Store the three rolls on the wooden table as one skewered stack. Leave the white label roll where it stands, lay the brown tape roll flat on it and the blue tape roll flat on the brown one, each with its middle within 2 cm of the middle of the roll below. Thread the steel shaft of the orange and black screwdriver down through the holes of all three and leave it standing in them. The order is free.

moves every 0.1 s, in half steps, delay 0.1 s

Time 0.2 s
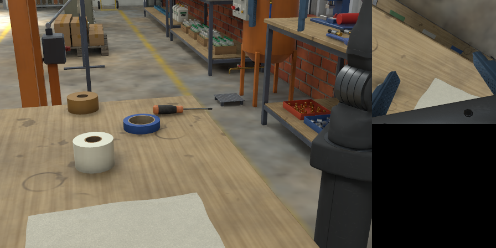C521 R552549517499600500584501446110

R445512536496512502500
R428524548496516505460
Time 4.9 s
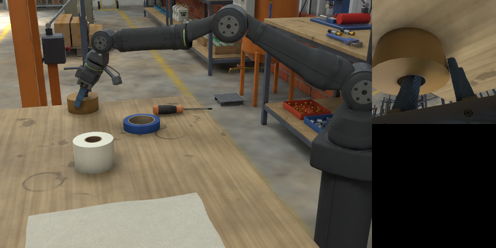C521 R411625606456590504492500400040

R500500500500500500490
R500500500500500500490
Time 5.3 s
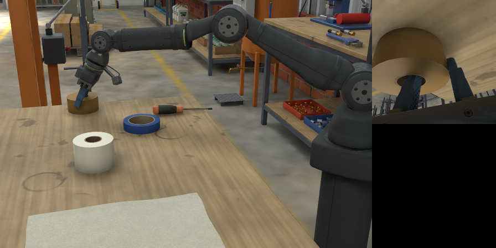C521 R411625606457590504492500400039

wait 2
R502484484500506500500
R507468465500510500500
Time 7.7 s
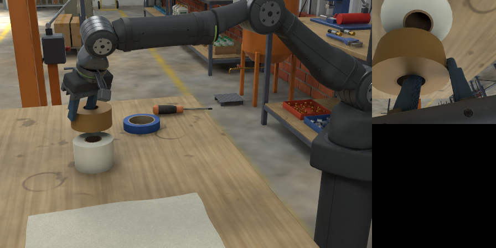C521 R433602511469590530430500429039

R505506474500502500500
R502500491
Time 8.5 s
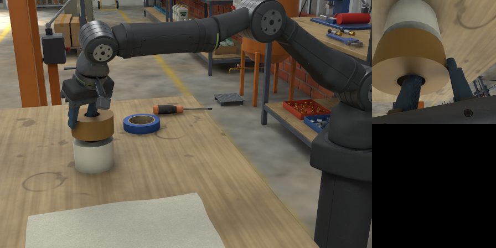C521 R435603503470590531428500430039

hold
hold
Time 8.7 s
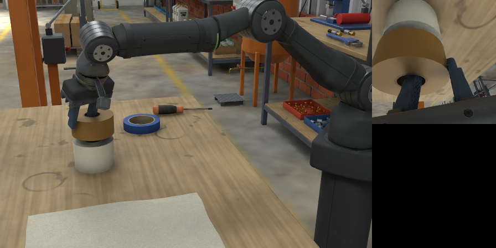C521 R435603503470590531428500430039

hold
R497514498
R496528495
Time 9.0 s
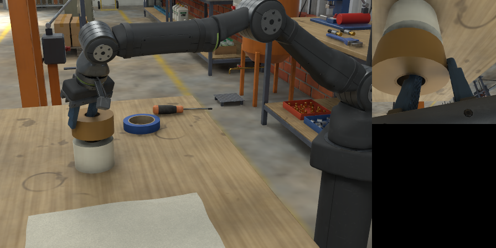C521 R435604503470590531428500430039

R496524495
R498510499500500500517
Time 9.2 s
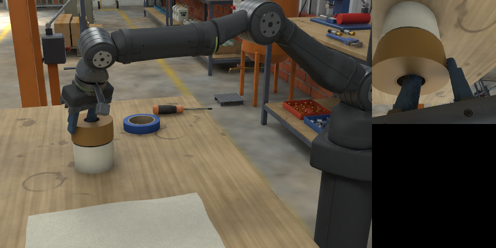C521 R435607503470590531428500430039

hold
hold
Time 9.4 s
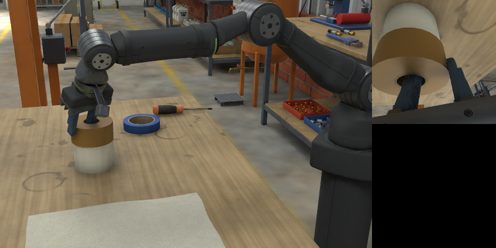C521 R435608502470590531428500430039

hold
hold
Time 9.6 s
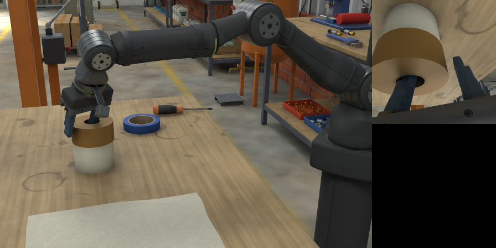C521 R435608503470590531428500430056

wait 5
R501500498
hold
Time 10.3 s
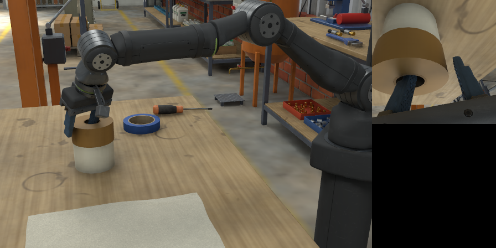C521 R435608503470590531428500430056

hold
hold
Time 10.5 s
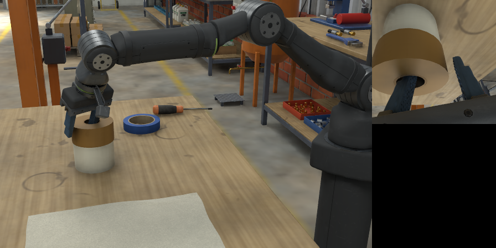C521 R435608502470590531428500430056

R507472490
R520446487498502499500
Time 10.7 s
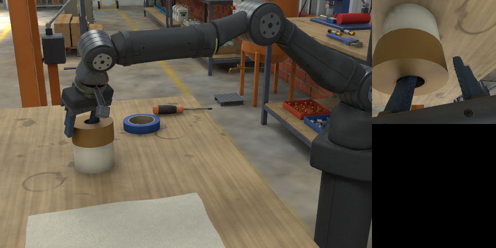C521 R435608502470590532428500430056

R534446518495510496500
R542466560490520493500
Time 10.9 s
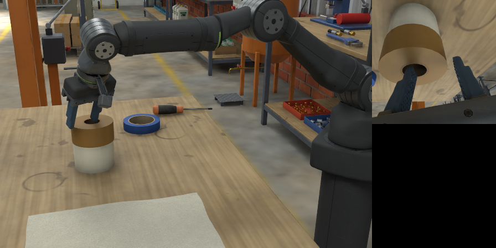C521 R437602501470590531428500431056

R548488582487524490500
R552508590487526490500
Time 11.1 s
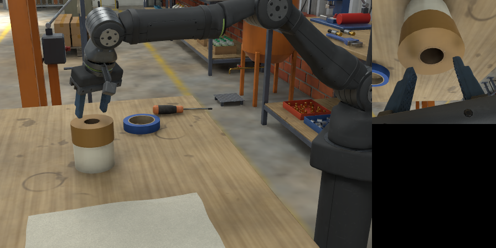C521 R443598510476593529421499438056

R552520590487526490500
R552522590484526491500
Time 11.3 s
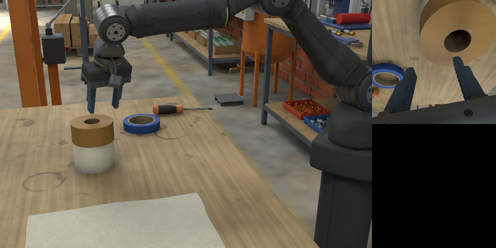C521 R448599520482595527416499446056

R552526590484526491500
R554528591486526492500
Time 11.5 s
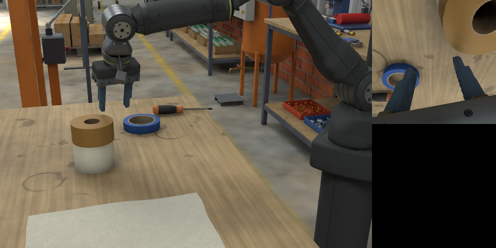C521 R454602530488597523411499455056

R550532586485526493500
R549534588485528493500
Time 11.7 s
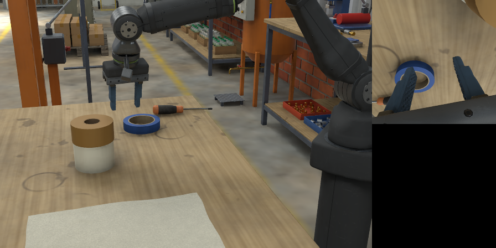C521 R460606540493598518407500464056

R548536585486526495500
R548536585485526496500
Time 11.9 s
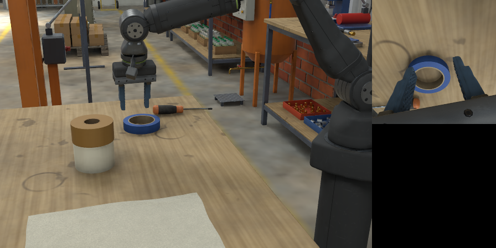C521 R465610549496599513403500474056

R548540585484526498500
R545542582484524498500
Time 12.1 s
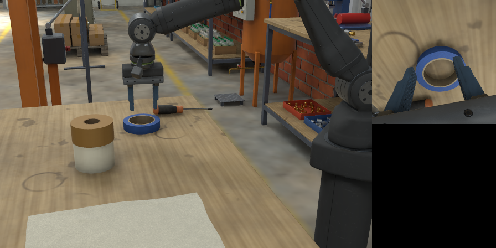C521 R470614559498600507401500484056

R536540565488518499500
R525536547494510498500
